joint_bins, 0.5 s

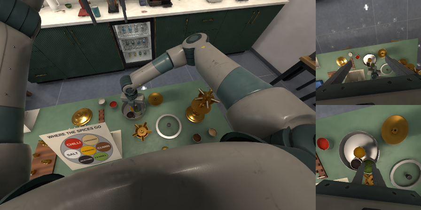R joints 82 6 -113 100 -103 69 -63, 488 56 107, 0 0 -100, -33 -94 0, 27. L joints 100 8 -67 53 83 -116 45, 734 79 539, 0 0 -100, 0 -100 0, 128. Torso joints 795. Base. Head -12 60. Camera 123 -13 763, 49 -11 -87, -21 -98 0

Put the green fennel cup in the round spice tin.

126 127 127 126 127 127 127 66 128 128 128 128 128 128 128 255 128 128 128 128 128 128
